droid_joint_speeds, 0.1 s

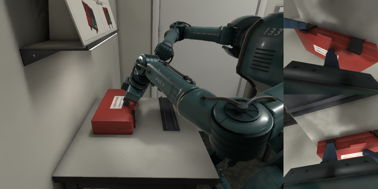R joints 93 36 -102 111 -118 74 -100, 502 -119 56, 45 -1 -89, 0 100 -1, 0. L joints 73 25 -74 93 64 -65 60, 554 -3 73, 39 -43 -81, 19 90 -38, 0. Torso joints 308. Base. Camera 480 593 378, 2 -91 -42, -100 -2 -1

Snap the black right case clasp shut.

[0.02, 0.05, 0.01, 0.18, 0.10, 0.09, 0.04, 0.96, 0.00, 0.00, 0.00, 0.01, -0.01, 0.00, 0.01, 0.96, 0.000, 0.000, 0.000, 0.00]
